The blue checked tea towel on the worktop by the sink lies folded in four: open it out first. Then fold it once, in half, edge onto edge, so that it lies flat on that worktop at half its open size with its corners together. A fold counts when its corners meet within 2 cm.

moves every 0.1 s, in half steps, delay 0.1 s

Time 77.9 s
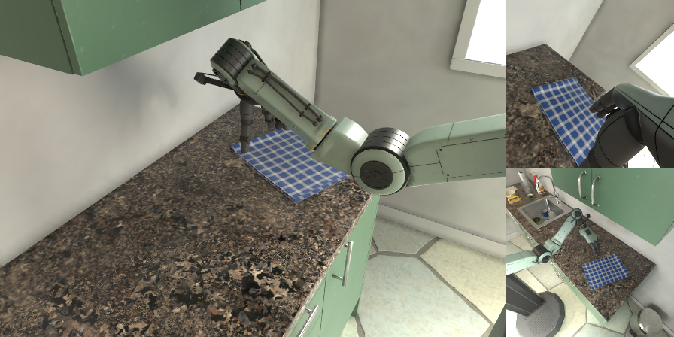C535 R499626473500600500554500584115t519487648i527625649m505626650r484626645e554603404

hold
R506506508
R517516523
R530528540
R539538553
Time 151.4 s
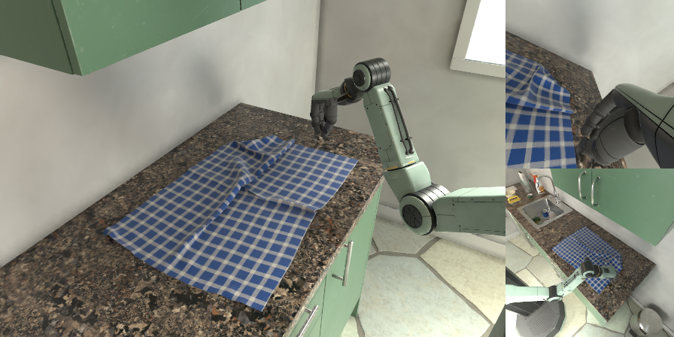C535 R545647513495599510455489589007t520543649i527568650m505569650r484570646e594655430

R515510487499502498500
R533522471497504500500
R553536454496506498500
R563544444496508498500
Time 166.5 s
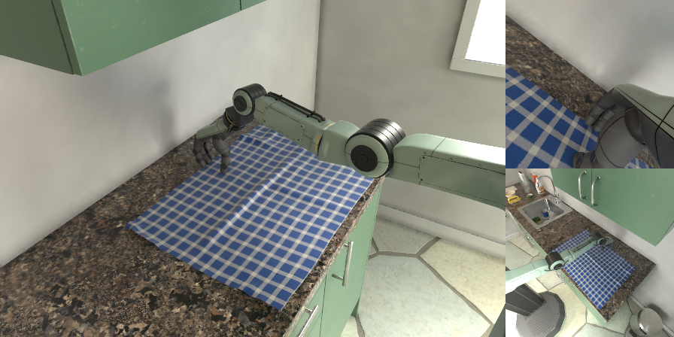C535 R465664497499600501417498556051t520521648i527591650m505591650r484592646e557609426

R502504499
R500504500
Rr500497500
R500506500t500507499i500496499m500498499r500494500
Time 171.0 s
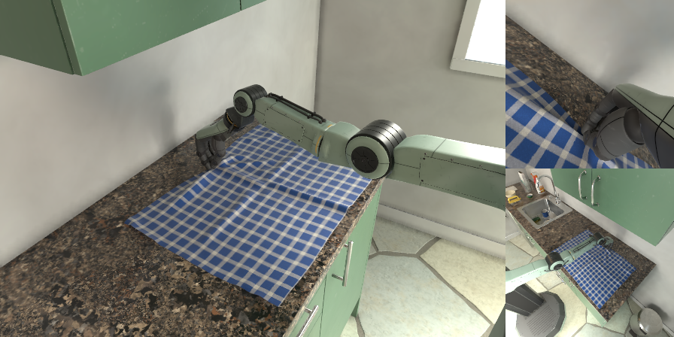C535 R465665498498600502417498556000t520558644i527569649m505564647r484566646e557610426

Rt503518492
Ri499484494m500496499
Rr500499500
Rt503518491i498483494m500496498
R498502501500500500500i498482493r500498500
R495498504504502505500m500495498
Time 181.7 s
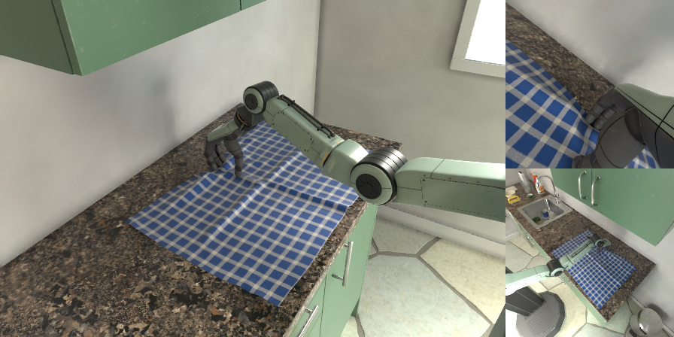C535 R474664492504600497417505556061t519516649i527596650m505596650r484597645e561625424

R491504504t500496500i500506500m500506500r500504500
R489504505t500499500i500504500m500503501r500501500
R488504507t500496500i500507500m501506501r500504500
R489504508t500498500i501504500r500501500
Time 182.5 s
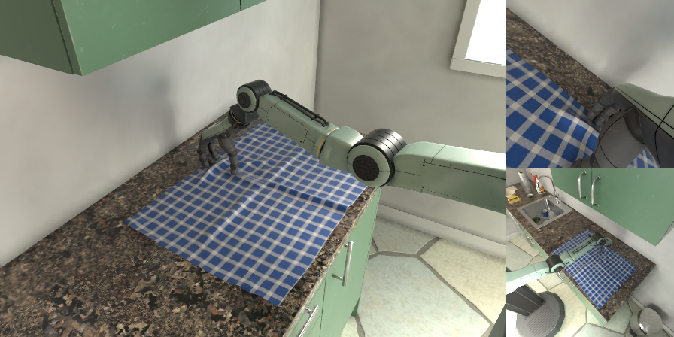C535 R470664495504600497417505556076t519510649i528605650m506605649r483603645e559615426

R494504502t500494500i500507500m499509500r500506500
R497502502t500494499i500507499m499509500r500506500
R500486503500500500500m499508500
R505470504t500497500i499500500
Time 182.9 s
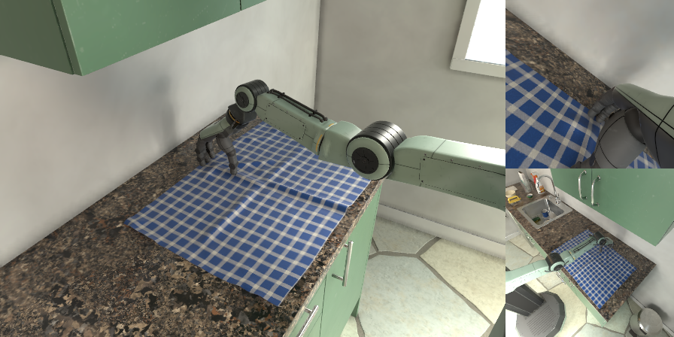C535 R469664496503600497417504556091t519504649i528613650m505614649r483609645e558611427

R519462509502504503500i500497500m500498500
R532466514504510505500i500496501m500495501
R539472519502514503500m500494500
R538470522502514503500
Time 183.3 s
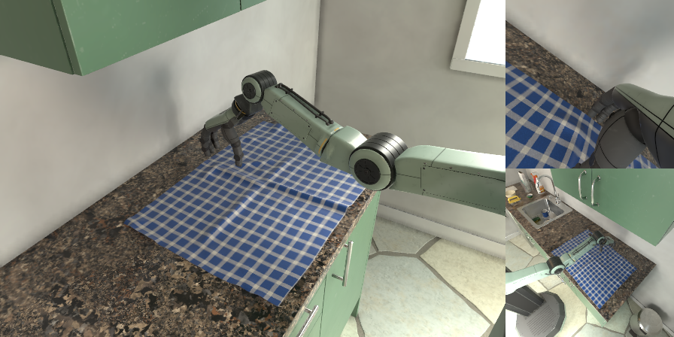C535 R473656498501600499420501560091t519502649i527611650m505613650r483611645e560618427

R540470520504512505500
R535476517502510503500
R525482514501508502500
R513490508503506500500
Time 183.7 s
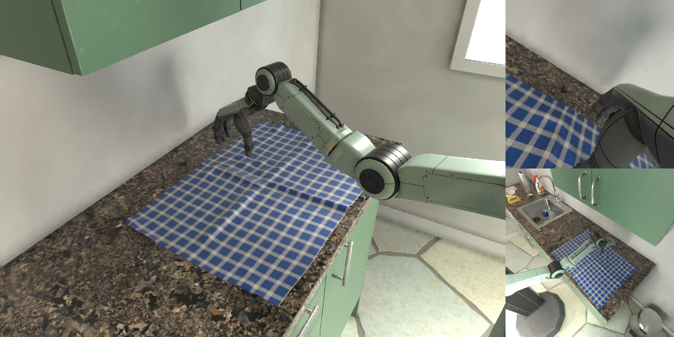C535 R481650503497600502426497567089t519502649i527610650m505610649r483611645e564625428

R504496502
hold
hold
R514500505500506500500m500499501r500498500
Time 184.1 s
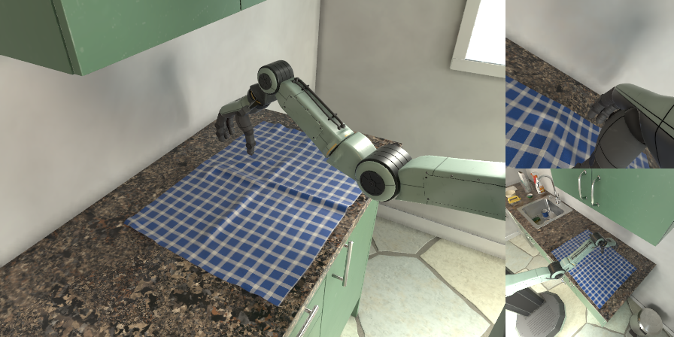C535 R482650503497600503427496568089t519502649i527610650m505610649r483611645e565626428

R527500513497514500500t501503500i500497500m500495501r500495500
R543500521497524500500t501507500i500493500m500492500r500494500
R554498527500532500500t500510500i500490500m500495500r500494500
R560498528499534498500t500504500i500496500m500495500r500494500
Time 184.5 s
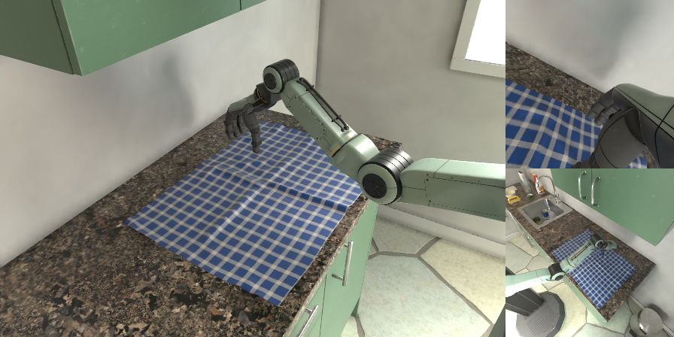C535 R489650507498600502437497578080t520506649i527605650m505604650r483605645e566628428

R560500528499534498500t500503500i500496500m500496500
R558500529499534498500i500499500m500499500
R558500529499532498500t500510500i500494500m500498500
R558498529499532498500t500501500i500499500
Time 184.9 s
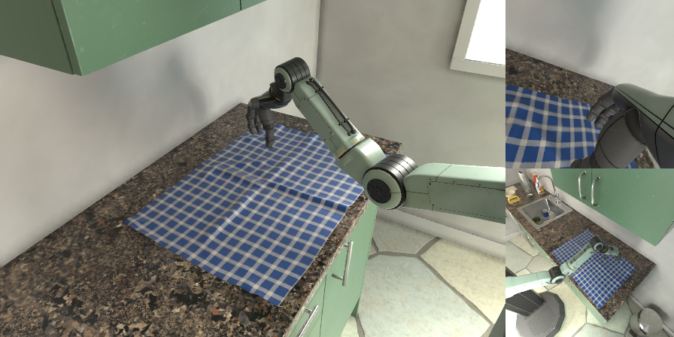C535 R502649513498600502460498591071t520511649i527600650m505601650r483601645e570633429

R557498528499534498500t500503500i500498500m500498500
R557498528499534498500t500497500i500502500
R558500529499534498500
R558498529499534498500
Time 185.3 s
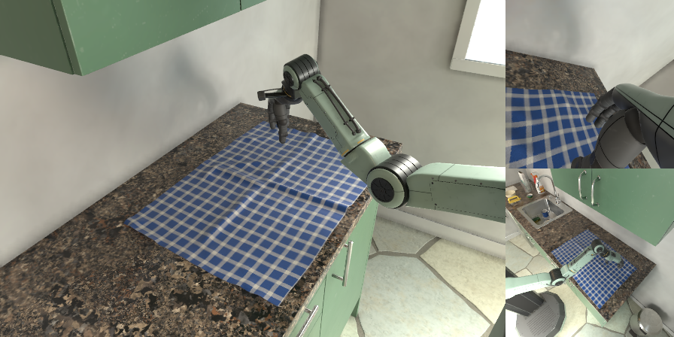C535 R515649519499600501484499599066t519514649i527598650m505599650r483600645e573634431

R557498528499534498500
R557498528499534498500m500501500
R558500529499532498500
R556502526499532498500
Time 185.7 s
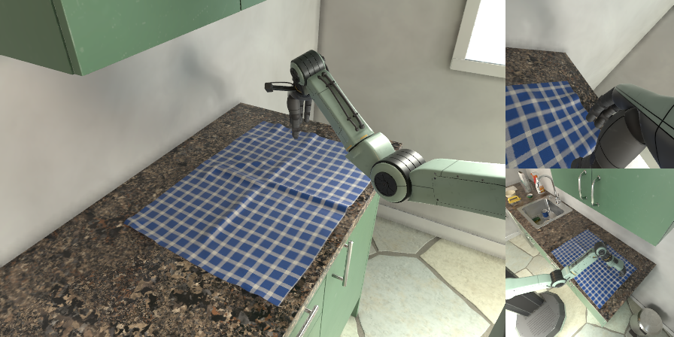C535 R528649526499600500511500599068t519513649i527599650m505600650r483600645e575632434

R550504525499534498500
R547508523499532498500
R543516521499526498500
R534534520499516498500
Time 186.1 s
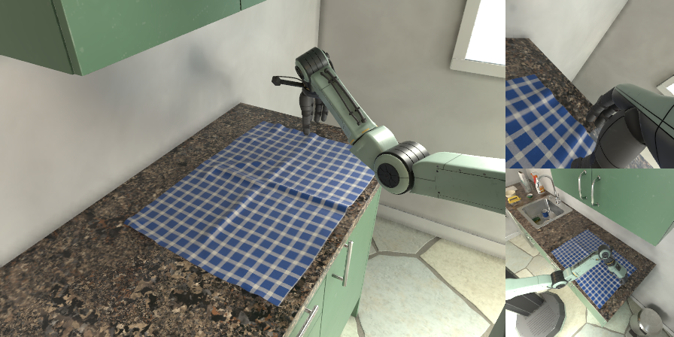C535 R540651531499600499535501594068t519513649i527599650m505600650r483600645e578629437

R527548520
R517548513
R508536507
R502516503
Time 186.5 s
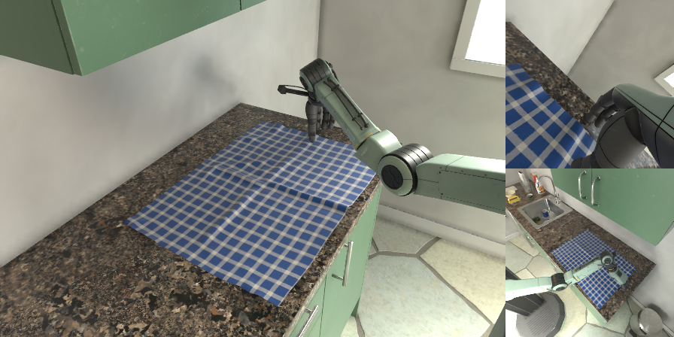C535 R545660534500600498539502592068t519513649i527599650m505600650r483600645e581632438

R500504500
hold
hold
R500508500503500500500
R500514500
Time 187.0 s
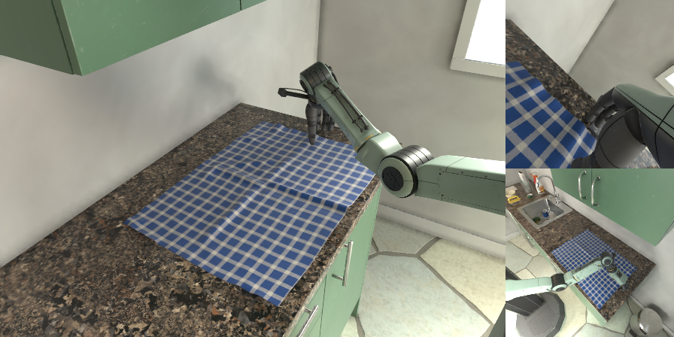C535 R545661535500600499539501592068t519513649i527599650m505600650r483600645e581632437

R500514497502500499500
R500510500
R500506500502500499500
R500502500t500501500i500499500m500498500r500498500
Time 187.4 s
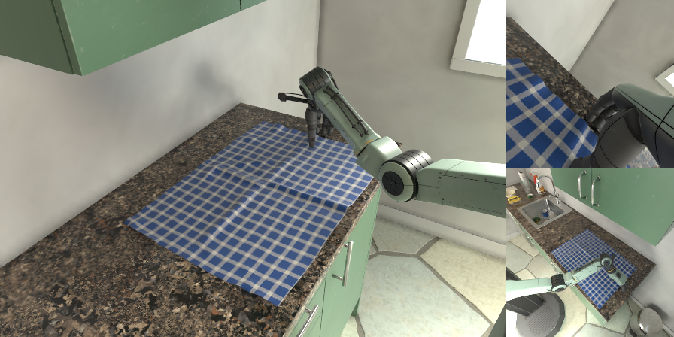C535 R545664535500600500539500592068t519513649i527599650m505600650r483600645e581635436

R498502497t500503500i500498500m500499500r500495500
R498504494503500500500t501512499i500494499m500496499r500494500
R498504494t501522497i500488499m500494499
R498504494502500499500t502526496i500486498m500492498r500496500
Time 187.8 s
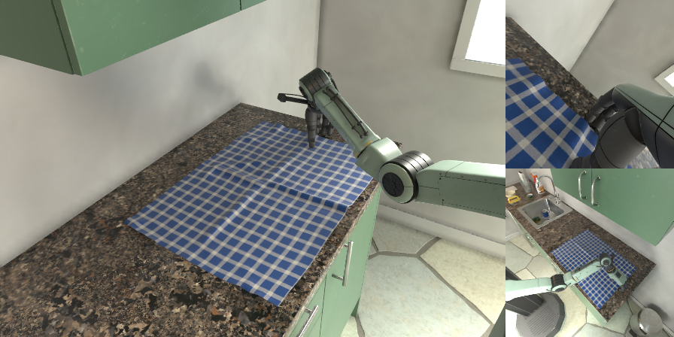C535 R544664534500600501539499592064t519514649i527597650m505598650r484596645e581636436

R496504495t502531493i500482497m501488498r500494500
R496502495502500499500t501520495i500486498m501489499r500492500
R498498494t500508499i500492499m500491500r500491500
R500498493502500499500t499497502i500499501r500492500
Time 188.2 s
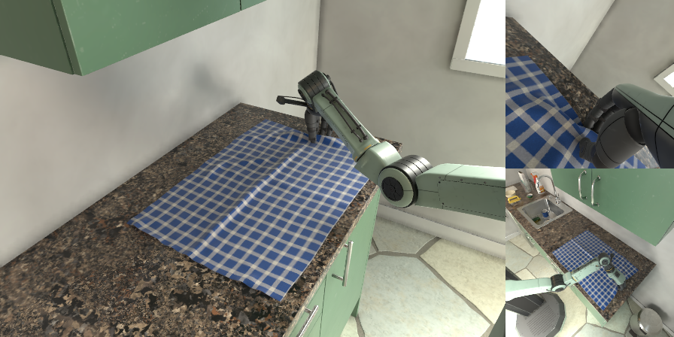C535 R544665533501600502539498592015t521547643i527577647m506586648r484590645e581638435

R500500493502500499500t499491504i500503502m500499501r500496500
R498500494t499486504i500506502m500501501r500499500
R496500495t499484504i500507502m500502502r500502500
R498500494502500499500t499489503i500503501m500499501r500499500
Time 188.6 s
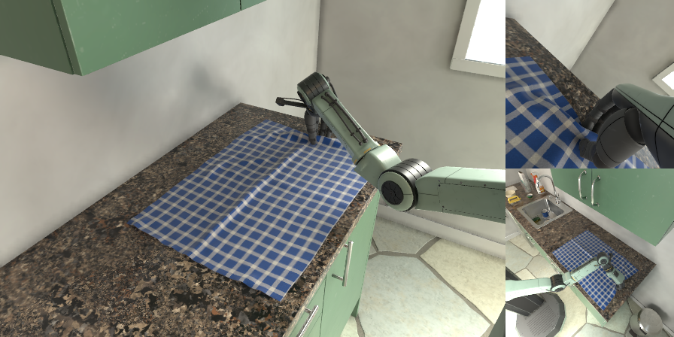C535 R543665531501600503539496592020t520541646i527578649m505582649r484583645e580639433

R498502494t499491502
R497504492t499498501m500499500r500499500
R497506492t500500501i500497500m500497500r500497500
R497506492502500499500t500508499i500495499r500495500
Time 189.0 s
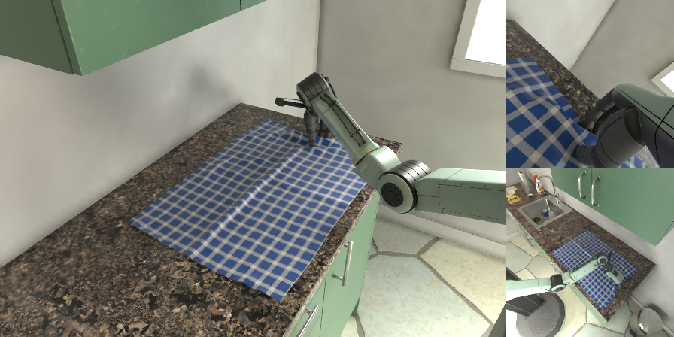C535 R543664530502600504539495592030t520533648i527581650m505582650r484582645e580640433

R497506492t501518495i500489497m500494498r500494500
R495506494502500499500t503529490i499483495m500491497r500495500
R496504495t503526489i499485495m500492497r500496500
R498500494502500499500t502517493i500489497m500494498r500497500
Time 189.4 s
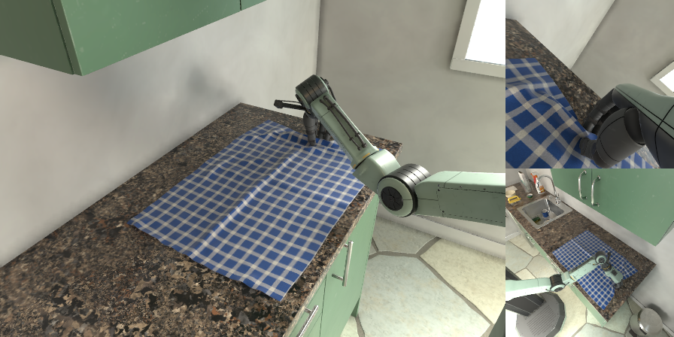C535 R542665529502600505539494592004t521550644i527571647m505576648r484576645e580641431

R500500493503500498500m500495499r500497500
R498500494t502515494i500487496
R496500495502500499500t502515493i499486495m500495499r500497500
R498500494t502516493i499485495r500497500
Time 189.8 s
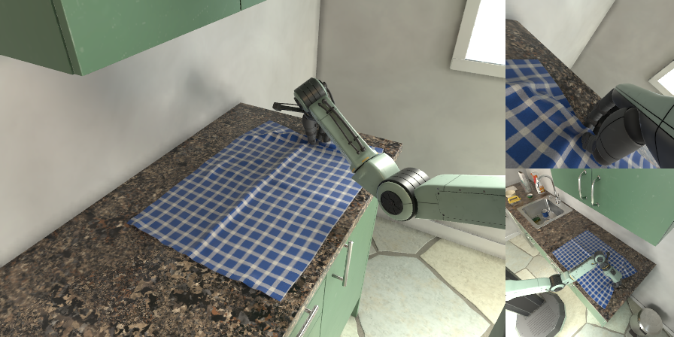C535 R542665528503600507539492592000t521554644i528572648m505571647r484572645e579643430

R498500494t502517493m500495499
R498498494i500484495r500498500
Rt502518492i500483494r500498500
Rt502518492i499482494m501495498r500498500
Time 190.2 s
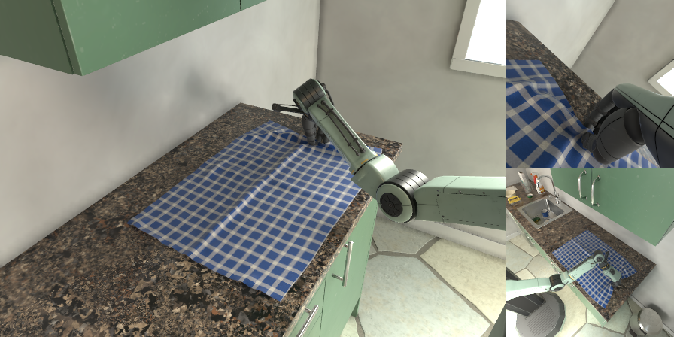C535 R541665527503600508539492592000t521554644i527572649m505569648r484570645e579644429

Rm501494498r500498500
Rt502519491
R496490495497498502500i499482493
R492478489494498505500i500481493r500499500
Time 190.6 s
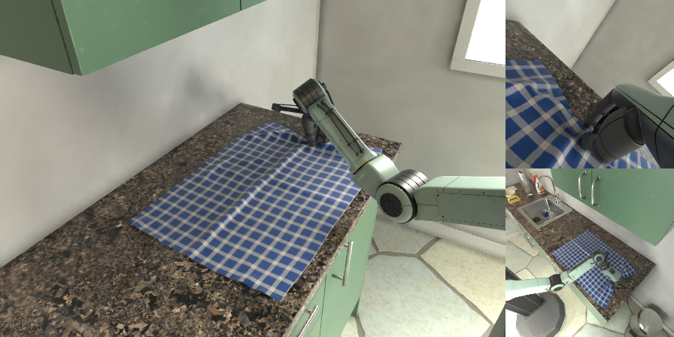C535 R541664526503600507539492592000t521554645i527572650m506567648r484567645e579644429

R486464481495498504500
R479456471498496501500t503520491
R477452465m500495498
R478456467503496500500
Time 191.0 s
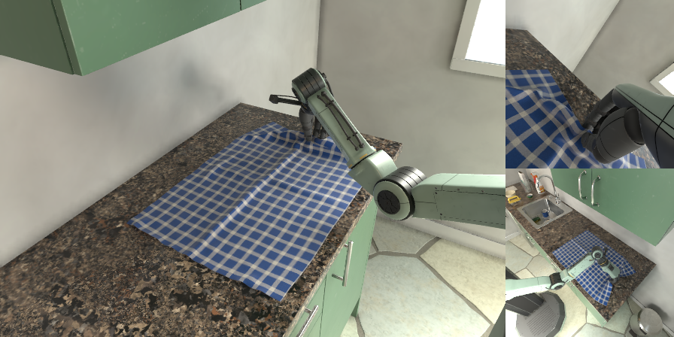C535 R537656521501600505537495593000t521554645i528571650m506567648r484566645e577641429

R480464470504496499500r500499500
R484472475t502521491m500494498
R487480482502498499500
R491486487i498480493
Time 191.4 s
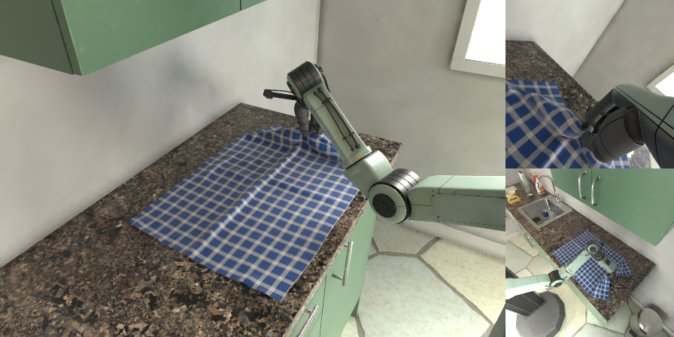C535 R533649515501600507535493593000t521554645i528572650m505567648r484566645e573641427

Rt502521490r500499500
Ri499479492m500493497
Rt503522489r500499500
hold
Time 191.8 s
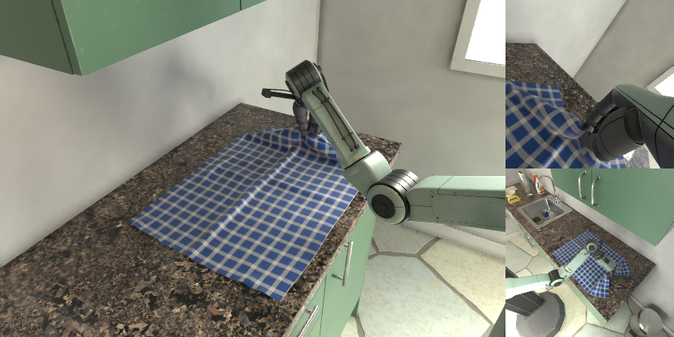C535 R532648514501600508534492594000t521554646i528572650m505567648r484565645e573641426

R500498500i498479492r500499500
hold
hold
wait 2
R491486484504498502500
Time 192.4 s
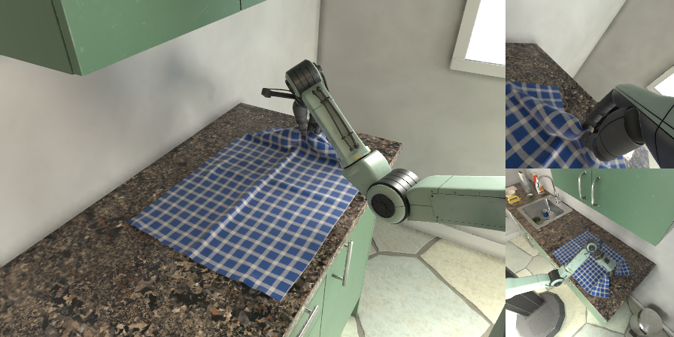C535 R532647514501600508534492594000t520554645i528571651m505566648r484564645e572641426

R481472467507496502500
R467462448510494503500
R455456431514494505500
R451460422516492505500
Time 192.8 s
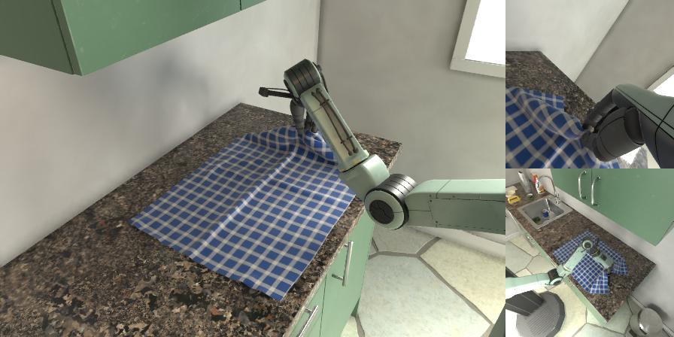C535 R528642508499599512532488594000t521554645i528571651m505566648r484564645e570643422

R448466419515492504500
R445474419514492505500
R445480419515492507500
R447486417511494505500
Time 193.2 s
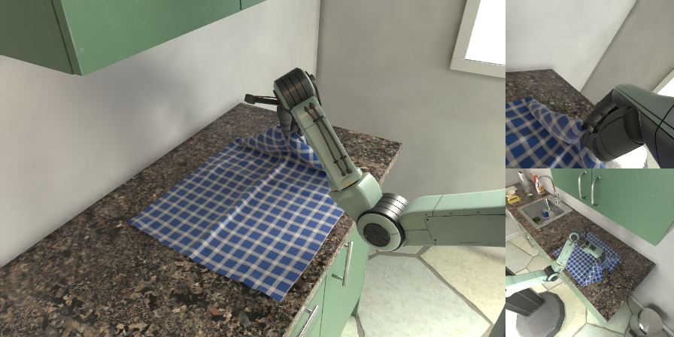C535 R516634490494597524527478594000t521554645i528571651m505566648r484564645e564647411

R444490417506496505500
R444496417504496505500
R445500419504498505500
R445506419504500505500
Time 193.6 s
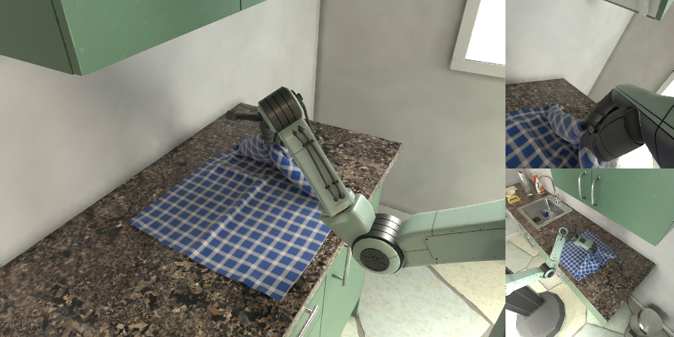C535 R504632472489595531524473593000t521554645i528571651m505566648r484564645e558650398

R445512419502500506500
R445516419
R445522421
R446530423499500498500
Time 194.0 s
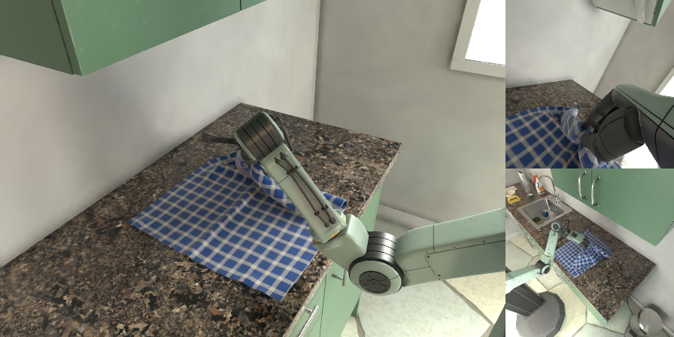C535 R491634454485593533525472593000t521554645i528571651m505566648r484564645e553651386

R447536425498500497500
R450542428498500497500
R452550431498498497500
R457560437496498498500
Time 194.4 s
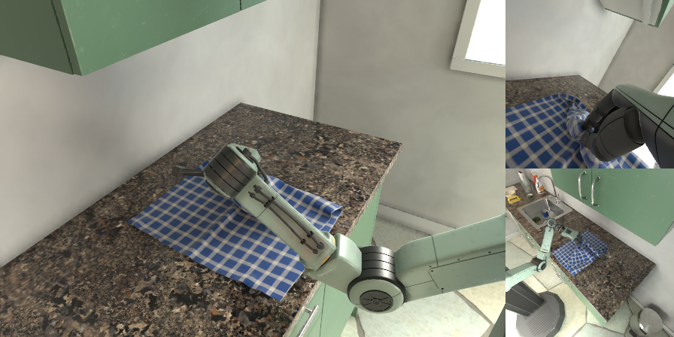C535 R479642438487594532525472593000t521554645i528571651m505566648r484564645e550650376

R460566445496500498500
R467562455496500495500
R475554466495500494500
R483540477494500495500
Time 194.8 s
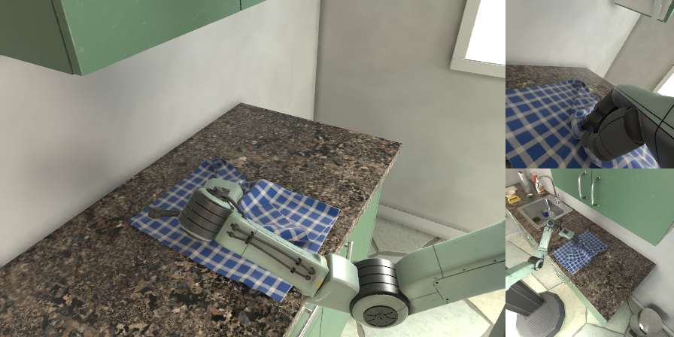C535 R470656425490595530524473593000t521554645i528571651m505566648r484564645e549650369

R491526487
R497514492
hold
hold
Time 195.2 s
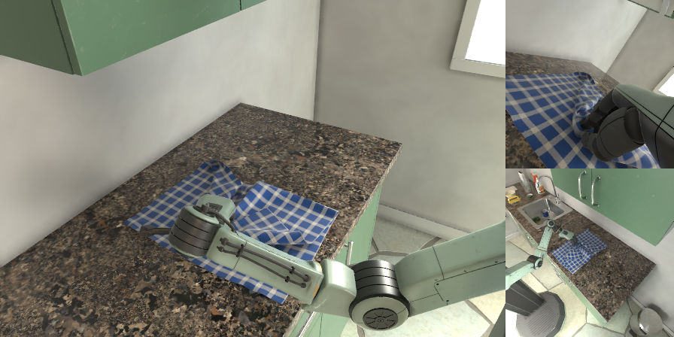C535 R468663422493596528523475594000t521554645i528571651m505566648r484564645e548650368

hold
R500500500t503522490
Rt502514494i499483494m501496499r500502500
Rt500499500i499492497m501501500r500505500
Rt499489503i500498499m500504501r500507500
Rt499487503i500499499m500504501
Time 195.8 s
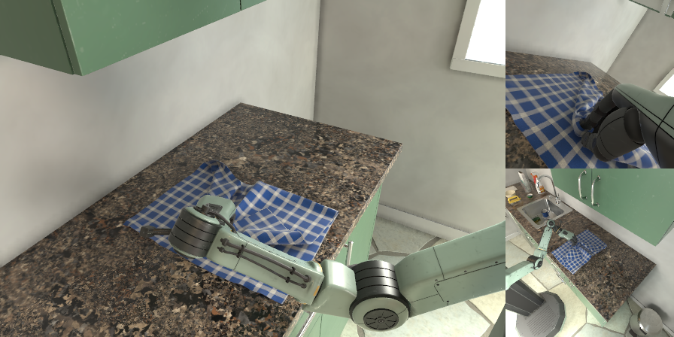C535 R468663422493596527523475594000t521554646i527571651m505566649r484565645e548650368

Rt499488503i500501500m500504501
R500500500502500499500t500494501i500502501r500502500
Rt500495500i500505500m500505500r500505500
Rm500504500
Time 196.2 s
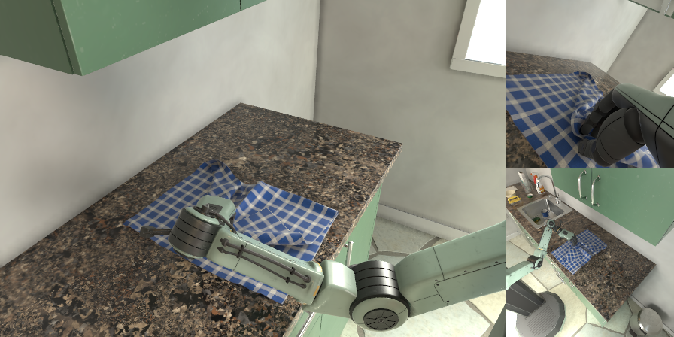C535 R468663422493596528523474594012t519540649i527570650m505571650r484571645e548650368

Rt500498500
hold
R500496500t500497500i500503500m500503500r500503500
R500490500t500498500i500502500m500502500r500502500
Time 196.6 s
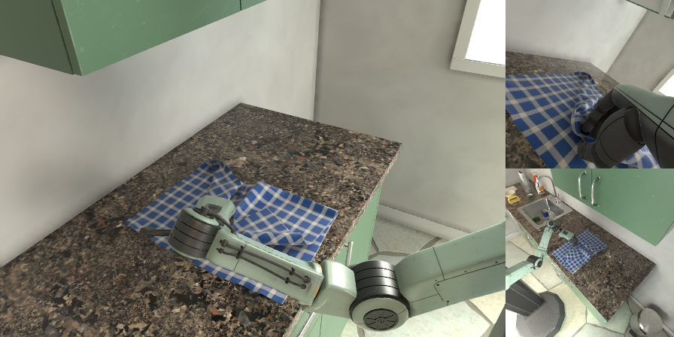C535 R468663422493596528523474594018t519537649i527575650m505575650r484575645e548650368

R502474499498496501500t500495500i500505500m500505500r500505500
R504456502500490503500t500499500i500502500m500501500r500501500
R505442514500484503500t500496500i500504500m500504500r500504500
R509438526496478501500t500494500i500506500m500506500r500506500
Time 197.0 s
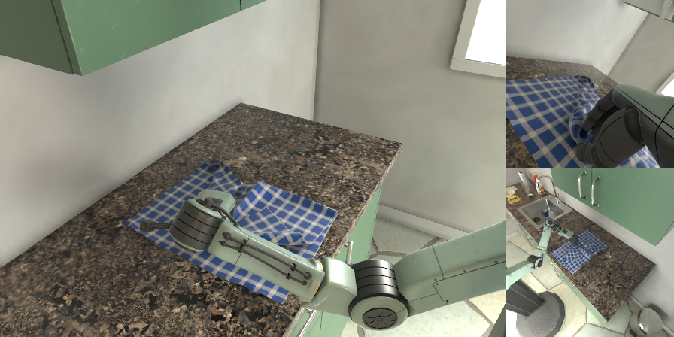C535 R468657422491596527520475595026t519534649i527579650m505579650r484579645e548649368

R509454533495474496500t500490500i500509500m500510500r500510500
R510476537494470492500t500489500i500511500m500511500r500511500
R511490542493468490500t500488500i500511500m500511500r500511500
R513494545492468493500i500508500
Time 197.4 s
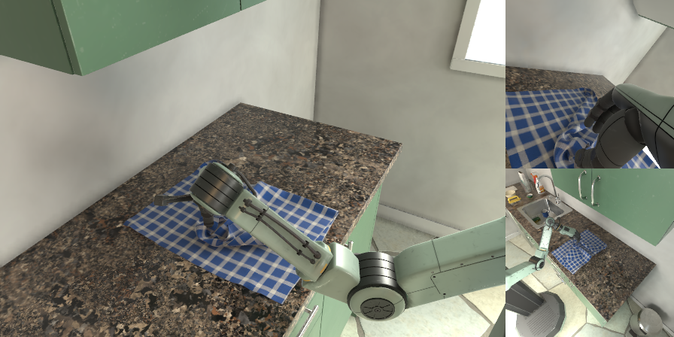C535 R470647428489597522500478598044t519525649i527588650m505588650r484589645e549650374

R513496548492468493500
R513494548493468490500
R513494548493468490500
R511498549492470493500
